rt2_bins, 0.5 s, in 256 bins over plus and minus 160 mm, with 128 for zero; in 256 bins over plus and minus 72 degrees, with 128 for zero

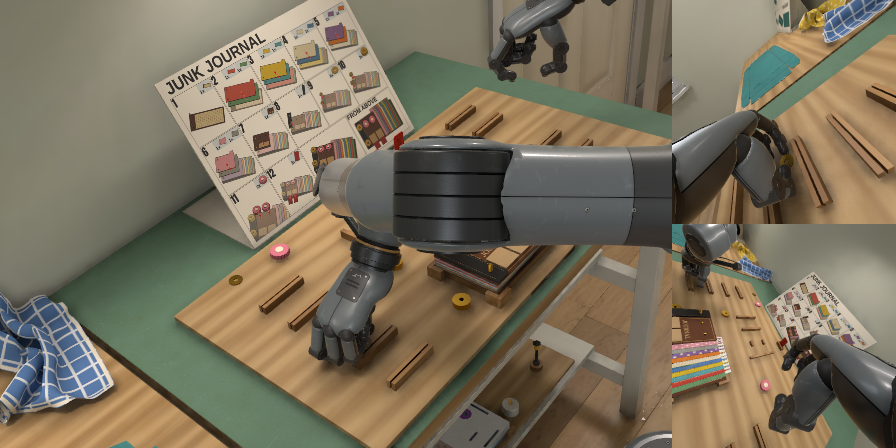R 442 -163 993, 1 0 -100, 91 42 1, 21, tips 17 21 107, 26 72 109, 6 44 75, -13 41 67. L 515 304 811, 1 2 -100, -14 -99 -2, 6, tips 17 -28 108, 25 -58 110, 6 -44 75, -13 -40 66. Base. Camera 58 865 1581, 49 -63 -61, -84 -52 -14

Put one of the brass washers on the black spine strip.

0 128 128 128 128 128 128 200 128 128 128 128 128 128 128 128 128 128 128 128 128 128 139 128 128 128 255 128 126 128 128 129 127 128 128 127 128 128 127 128 128 128
